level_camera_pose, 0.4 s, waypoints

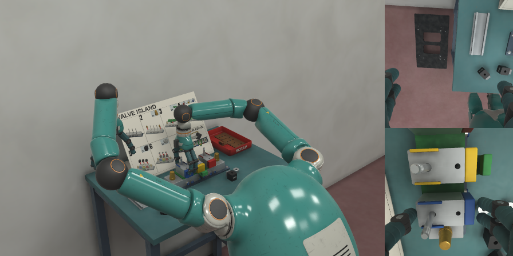R -56 924 1546, 0 100 0, 62 0 -79, 80, tips 0 -52 146, 12 46 147, -12 45 147. L -290 746 1317, 0 100 0, 79 0 61, 126, tips 0 75 145, 12 -74 147, -12 -74 147. Base. Camera 1007, -1 44 90, 100 3 0
R486731636500600500562500421080t500500500i500500500m500500500 L427686579500600500579500561126t500500500i500500500m500500500 B500500500

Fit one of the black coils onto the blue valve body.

R484716631500600500560500420091t500497500i500507500m500508500
